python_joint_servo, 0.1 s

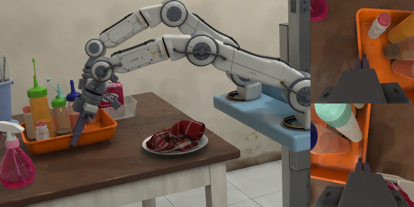R joints 13 40 77 18 50 -22, 853 -259 791, 29 18 -94, 0 -98 -18, 2. L joints -20 56 48 0 48 23, 936 -53 792, 44 -16 -88, 0 -98 18, 2. Torso joints 490. Camera 1149 1455 1316, -29 -92 -28, -94 33 -8
right.servo_j([0.229, 0.697, 1.337, 0.315, 0.877, -0.379])
right.gripper.move(0.002)
left.servo_j([-0.349, 0.976, 0.844, -0.004, 0.832, 0.394])
left.gripper.move(0.002)
torso.move(0.490)

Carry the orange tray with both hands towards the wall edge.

right.servo_j([0.227, 0.728, 1.318, 0.313, 0.846, -0.383])
right.gripper.move(0.000)
left.servo_j([-0.350, 1.024, 0.786, -0.015, 0.837, 0.403])
left.gripper.move(0.000)
